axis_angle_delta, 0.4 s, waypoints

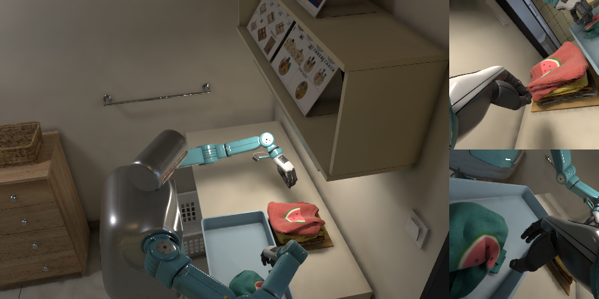R 460 -171 102, 0 0 -100, -26 97 0, 55, tips 15 12 124, 21 82 125, 4 82 125. L 659 212 148, 15 -30 -94, -44 83 -34, 0, tips 15 -45 123, 21 -51 125, 4 -48 124. Base. Camera 136 -1081 1378, 14 79 -60, 98 -20 -3

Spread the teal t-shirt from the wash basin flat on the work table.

right position: -0.4 0.0 -3.6; rotation: -0.04 -0.06 1.00 5.6; gripper: 4.4; thumb: 0.0 0.5 0.0; index: 0.0 -0.4 0.0; middle: 0.1 -0.2 0.0
left position: 0.0 0.0 0.0; thumb: 0.3 -1.6 -0.7; index: -0.2 1.2 -0.6; middle: 0.0 0.4 -0.2
